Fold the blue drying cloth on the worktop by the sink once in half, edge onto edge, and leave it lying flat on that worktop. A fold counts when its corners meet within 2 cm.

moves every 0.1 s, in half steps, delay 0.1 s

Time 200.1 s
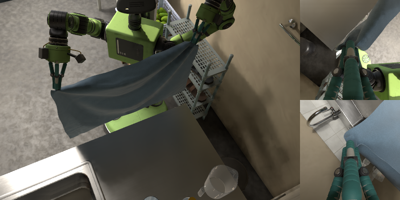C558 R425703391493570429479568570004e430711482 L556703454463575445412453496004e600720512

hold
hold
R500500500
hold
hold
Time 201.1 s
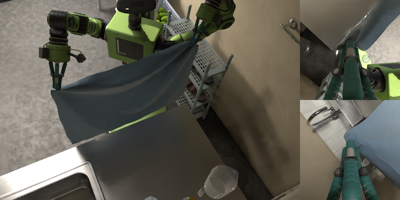C558 R425703391493570429478568570004e430711482 L556703454463575445412453496004e600720512

hold
hold
hold
hold
hold
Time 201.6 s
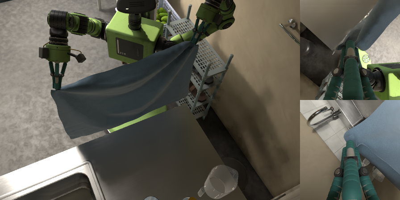C558 R425703391493570429478568570004e430711482 L556703454463575445412453496004e600720512

hold
hold
hold
hold
hold
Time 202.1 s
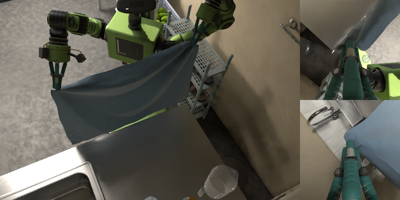C558 R425703391493570429478568570004e430711482 L556703454463575445412453496004e600720512

hold
hold
hold
hold
hold
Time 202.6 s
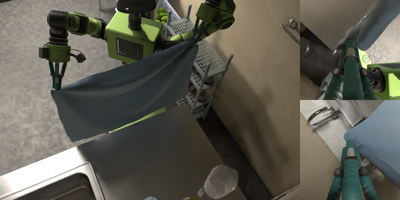C558 R425703391493570429478568570004e430711482 L556703454463575445412453496004e600720512

hold
hold
hold
hold
hold
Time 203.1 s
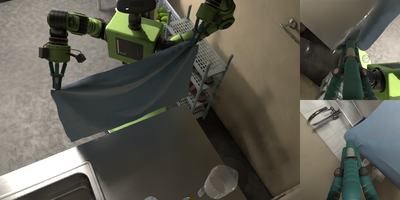C558 R425703391493570429478568570004e430711482 L556703454463575445412453496004e600720512

hold
hold
hold
hold
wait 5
R501542498510500498500 L501544498510500493500
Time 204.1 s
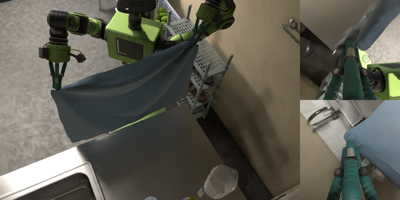C558 R425703391493570429478568570004e430711482 L556703454463575445412453496004e600720512

R502584496521500498500 L502586496519500487500
R501616494530500496500 L501616494529500480500
R501620487533500495500 L501616487533500475500
R510596474518500495500 L510592472533498475500
R521566459498498495500 L521564457528498475500
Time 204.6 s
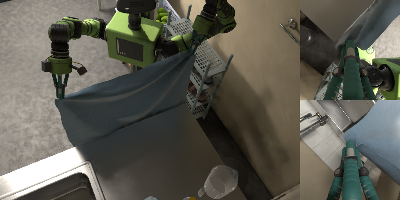C558 R425719390494580440480558579004e422716480 L556719453471585457407464490004e603724510

R535538432480498496500 L535536430521498477500
R546524407468496494500 L547522405516498479500
R557516387463496495500 L554514384513496482500
R562516376460496496500 L558514375512496483500
R561514378459496495500 L559514377512496483500
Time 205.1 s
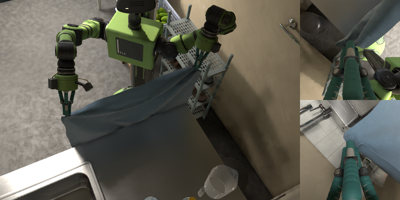C558 R433727375498571430481569570004e423722475 L563726437484594469403479485004e600719501

R555514386456498496500 L556516385510498483500
R549518395452498494500 L552518394509498484500
R546520402450496493500 L547520400507498484500
R548524403451494491500 L544522401506498485500
R545526408453494492500 L541524407506498485500
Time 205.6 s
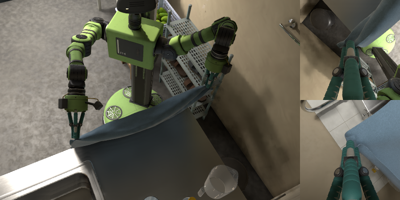C558 R443730354502548412483587547004e432731467 L574729416495597477402490482004e594713486

R534520434466496493500 L530518432
R519510462 L519510462
R506500485489500500500 L508502486
hold
hold
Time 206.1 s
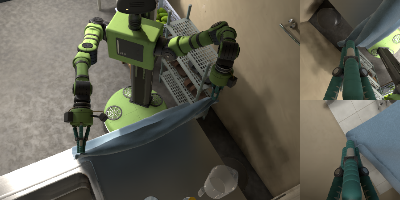C558 R449734343506531405485594530004e438739463 L579732405500598479402496481004e589711477

hold
hold
hold
hold
hold
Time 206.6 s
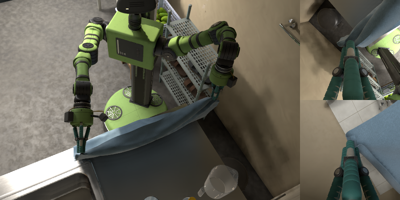C558 R449734343505531405485594530004e439739463 L579732405500598479402496481004e589711477

hold
hold
hold
hold
hold
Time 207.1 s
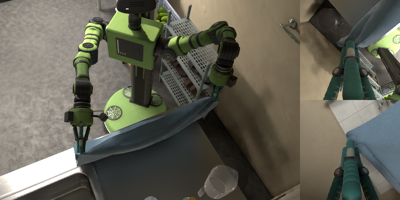C558 R449733343505531405485594530004e439739463 L579732405500598479402496481004e589711477

hold
hold
hold
hold
hold
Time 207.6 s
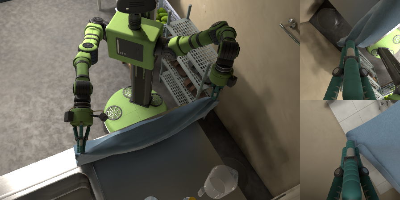C558 R449733343505531405485594530004e439739463 L579732405500598479402496481004e589711477

R502490496494500499500 L500500500
R504482491487500499500 L501500498
R506474487481500498500 L502498496501500498500
R506472485479500497500 L502498495
hold
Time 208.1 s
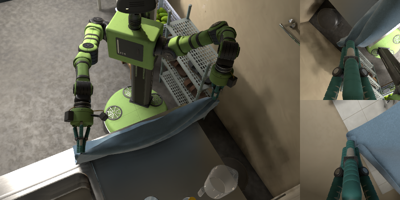C558 R449731342506525403485596523004e439739463 L579732405500598479402496481004e588711477

R503488493489500500500
hold
hold
hold
hold
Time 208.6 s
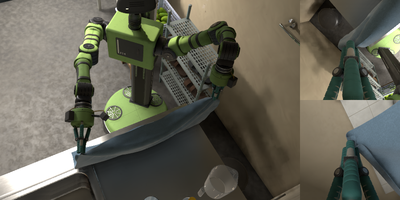C558 R450729341506519402486597518004e440740463 L579732405501598479402497481004e588711476

hold
hold
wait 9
R495538498508500501500 L504526476505500498500
R490576493514500502500 L510554452512500499500
R488610488521502503500 L515580432517500497500
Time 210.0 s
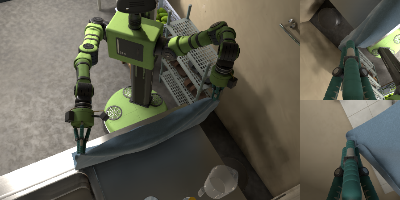C558 R450731341506520402485597519004e439740463 L579733403501598480402497481004e588711476

R491622485523502503500 L519596428517500497500
R497622488521502503500 L520604435512500497500
R501616492517500501500 L524608445
R505612494513500499500 L523610458503500499500
R502610495513498499500 L518610469503500499500e520534480
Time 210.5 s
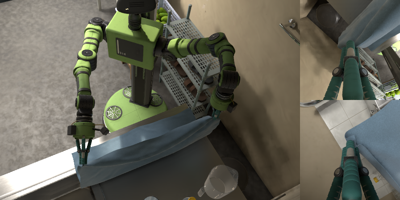C558 R448754339505533406484593532004e437748461 L583752391503599489402501481004e586716464

R499592502517500501500 L502594496506500501500
R494572515525500502500 L485574528512500503500
R487550529531502503500 L471552561514500504500
R481536542535502505500 L463538582514500504500
R479534548540502504500 L461536588514500502500
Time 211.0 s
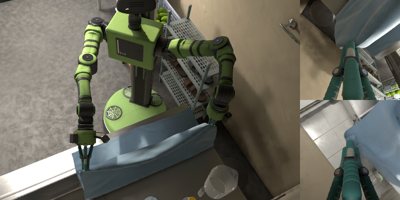C558 R447770340504546412483588545004e437753460 L582769393502600495402501481004e591721464

R475538550541502505500 L461540583516500503500
R474542554544502504500 L463544578516500503500
R471546559544502504500 L465548574516500503500
R468548567546502505500 L465548574516502503500
R467546569544502504500 L466548572516502503500
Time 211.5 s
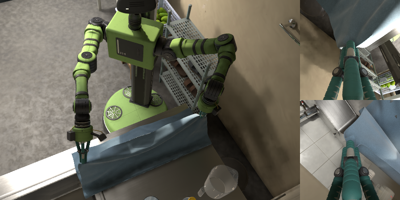C558 R443777350501569428482571568004e437751460 L574777409500600504402501481004e598725471

R476534553533502504500 L475536552
R485520533
L495510511504500500500
R498504505 L498502504
hold
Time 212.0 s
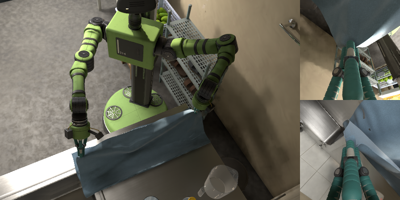C558 R439782358499580441481558579004e433750461 L570782417499599511402501482004e601728474

hold
hold
hold
hold
hold
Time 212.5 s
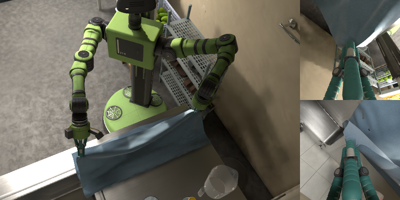C558 R439783358499581441481558579004e433750461 L570782417499599511402501482004e601727474

hold
hold
hold
hold
hold
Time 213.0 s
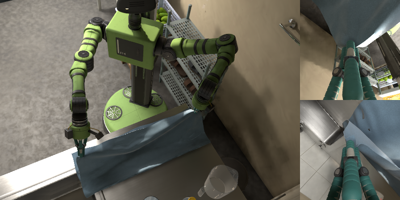C558 R439783358499581441481558579004e433750461 L570782417500599511402502482004e601727474

hold
hold
hold
hold
hold
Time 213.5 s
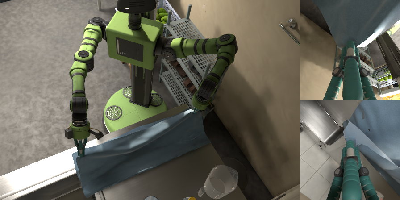C558 R439783358499581441481558579004e433750461 L570782417500599511402502482004e601727474

hold
hold
hold
hold
hold
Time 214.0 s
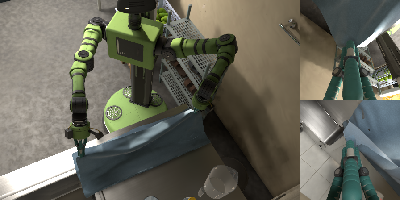C558 R439783358499581441481558579004e433750461 L570782417500599511402502482004e601727474

hold
hold
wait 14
R490526517513500499500 L492526518497500501500
R482550536524500500500 L483552538496500500500e525524528
R475572552533500499500 L474574554493500501500e533532539
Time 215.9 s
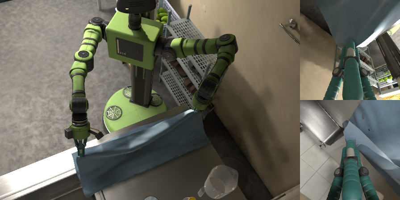C558 R438783359499581442481557580004e433750461 L570783417500599511402502482004e601728474

R471580559537500501500 L471582561491500500500e530528542
R468584562539500500500 L468584562491498500500
R471582559537500501500 L471580561493500501500
R481560544528500501500 L478558545
L488534527497500501500
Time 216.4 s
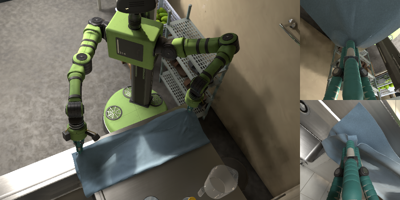C558 R433798369499592462481537591004e431754460 L565798428500600505402500481004e606733481

hold
hold
R499502502
hold
hold
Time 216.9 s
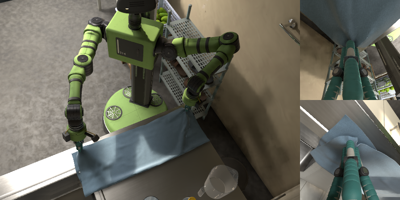C558 R432802372498595469481530593004e432756460 L563802432499600504402500481004e607733483

hold
R496516500500506496500 L498514499501500503500
R492530499500510491500 L496530500503502503500
R490542498500514489500 L496542500504502506500
R492542499500512489500 L496544500505502504500
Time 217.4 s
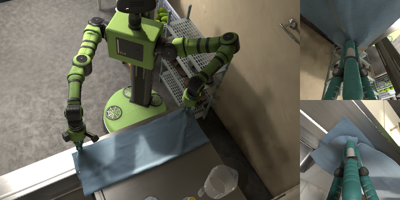C558 R431804373499595469483531594004e430757460 L563804432498600504402499481004e607734483

R496536498501508494500 L498538499
R498528499 L500532500
R500518500 L500520500
R500510500500502500510 L499512502500500500510
R498504499500500500504 L501506503500500500504
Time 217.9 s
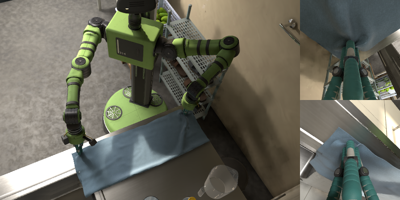C558 R430811372501595469490531595004e429760460 L562811432496600506402497482004e608737480

R496502500500500500506 L505502504500500500506
R492504499 L508500506
R486500498500500500513 L512500508500500500509
R482502496498500499500 L513498510
R482502496497500501507 L515498511500500500508
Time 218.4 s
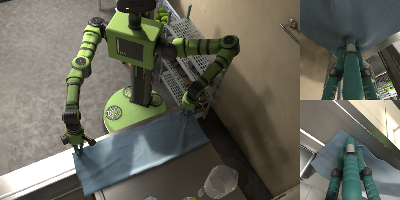C558 R429811372501595469490531594019e429760460 L563811433496600506402497482019e608736482

R482502496 L511498509
R484504497 L510500507
R488504497
R493500497 L504498502
R498486499 L500480500
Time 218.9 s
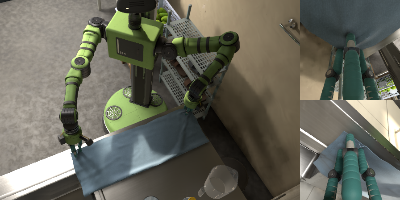C558 R426810372501594467490533594027e428760460 L566811434496600506402497482027e608734485

R498466499 L500460500
R498450499497500501500e492474503 L500444500
R500438500496500500525e489468504 L501434503500500500525
R499430502495498502500 L501426507500498500500
R498422499495496506540 L505420513498498499540
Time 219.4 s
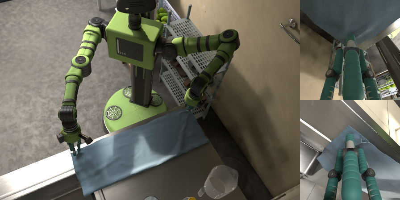C558 R426804371501594467490533594027e429757460 L566804434496600506402497482028e607732487

R496416498494494508538 L509416524498498499535
R496414498491492509540 L516416538497498497537
R496416498491490509500 L521416551
R495420498490492509500 L525422557499498497500
R495442498492494508500 L517444545
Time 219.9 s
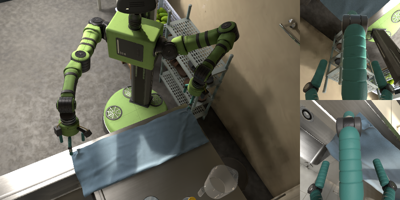C558 R425789371498593462484537592101e429749461 L568788439498600504402498481101e605727497

L512470527
hold
hold
hold
hold
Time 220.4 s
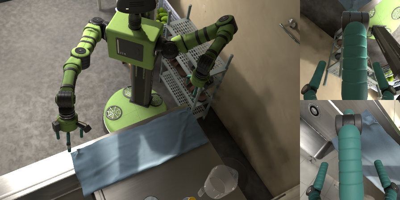C558 R425781371496591459481539590102e429746462 L570781445498600504402499481101e604726504

R509516504502494496480
R520536504505488494460
R528556506509484491500
R528564506511482490460
R524566506509482491471
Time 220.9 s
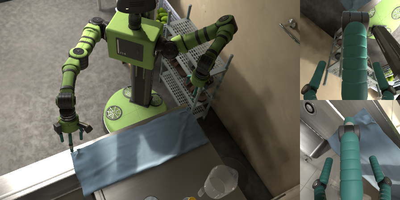C558 R427785371500592461477538590070e427748462 L570781445498600504402499481101e604726504

R519566506509482491480
R511566505506486492500
R505568502505488494500
R504568502504492495500
R502564501
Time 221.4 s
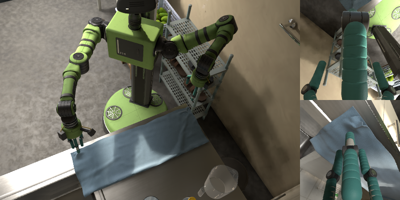C558 R430798372510594466470535589033e427754461 L570781445498600504402499481101e604726504

R500546500
R500526500
hold
hold
hold
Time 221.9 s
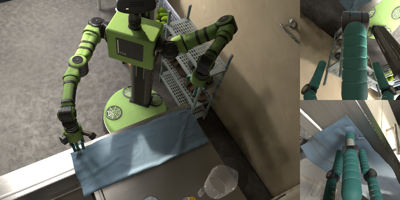C558 R431807372511594468468534589033e425759460 L570781445498600504402499481101e604726504

hold
R498508499
R498514499
R496520498
R496522498
hold
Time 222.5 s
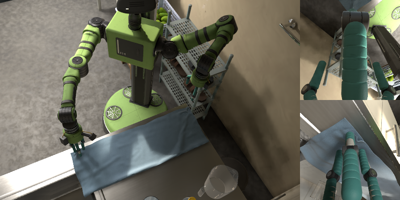C558 R430809372511594468468534589033e425760460 L570781445498600504402499481101e604726504

R500510500500500500506
R498504499
R496504498500500500508
R495504496
R494506493497500501506
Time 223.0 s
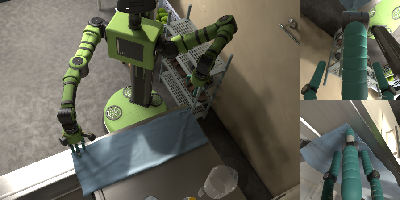C558 R430810372511594467469534588044e425760460 L570781445498600504402499481101e604726504

R493506490
R493506490495502502506e500502500
R493506490e497502501
R495506491e491504500
R494506493497500501500
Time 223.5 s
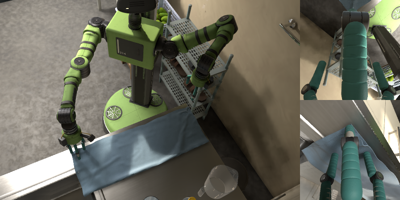C558 R429810371511593465469536588056e427761460 L570781445498600504402499481101e604725504

R496504494
R497492497
R499478497497500501500
R499464497
R498452499497500501516
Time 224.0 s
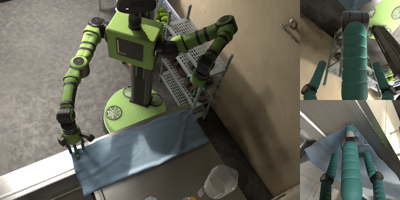C558 R428808370511593464469537588056e427760460 L570781445498600504402499481101e604726504

R496442500498504505500 L499498502498500499500
R490432502498506510526
R478428505499508513500 L500500500
R463426510500510515520
R448428514500510515500
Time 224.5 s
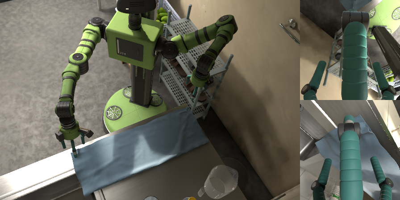C558 R426796370505593463470537588090e426754461 L570781445498600504402499481101e604725505

R443434514500510515500
R455452513500508511500
hold
hold
hold
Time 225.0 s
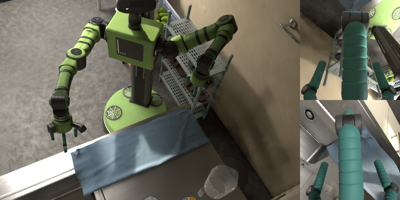C558 R418786373496593463472535589102e424748462 L570781445498600504402499481101e604725505

hold
hold
R525518498502496496477
R549538498504492491460
R565558496506490485460
R563566497507490484460
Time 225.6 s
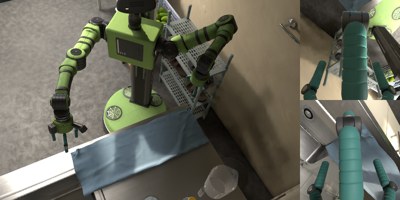C558 R420788373498593463471535589091e424749462 L570781445498600504402499481101e604725505

R549570498505490483465
R536572498505490485500
R520564500503492488500
R509554500
R504544500502498496500
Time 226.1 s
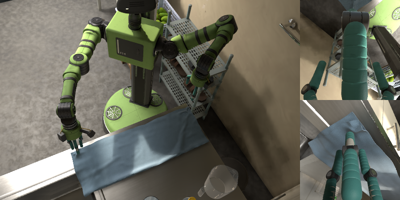C558 R430801372509594467469534589033e427756460 L570781445498600504402499481101e604725505

R500538500
R500538500
R500536500
R500526500
hold
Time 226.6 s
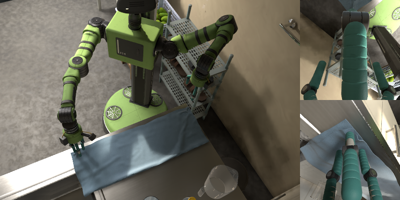C558 R430809372511594468469534589033e425760460 L570781445498600504402499481101e604725505

R499510502502500501500
hold
hold
hold
hold
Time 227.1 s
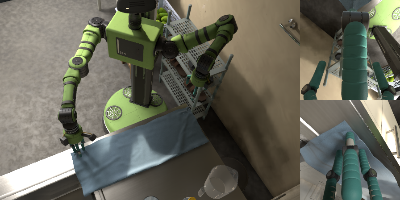C558 R430810372511594468469534589033e425760460 L570781445498600503402499481101e604725505

R497508497500500500504
R495508496500500500509
R494508495
R496508494500500500506
R494508493497500501500e503504499
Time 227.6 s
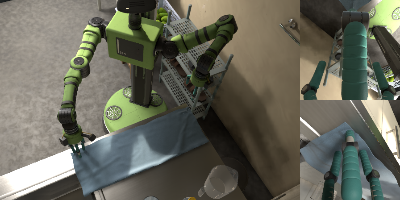C558 R430810372511594467469535589044e427761460 L570781445498600503402499481101e604725505

R494508493497500501505
R492508492
R494508493497500501505e493504501
R494508493497500501500
R494506493497500501500
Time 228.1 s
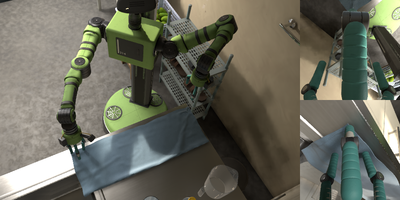C558 R429810371511593466469536588056e428761460 L570781445498600503402499481101e604725505

R494506493
hold
hold
hold
hold
